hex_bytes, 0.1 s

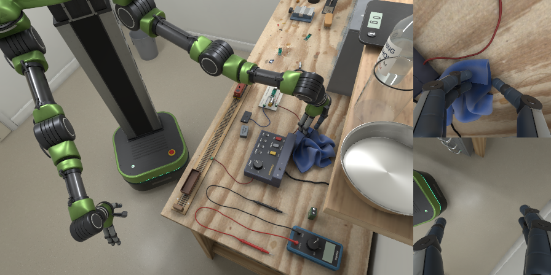R -472 1023 299, 0 100 0, 8 0 -100, 126, tips 0 -75 146, 12 74 147, -12 74 147. L 307 857 585, -2 99 -17, 86 10 49, 36, tips 0 27 146, 12 -26 146, -12 -26 146. Camera 1741, -9 83 55, 99 11 0

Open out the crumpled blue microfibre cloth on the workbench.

800800800800800800000800800800800800800800800800800800800800800800B7B800800800800800800800800800
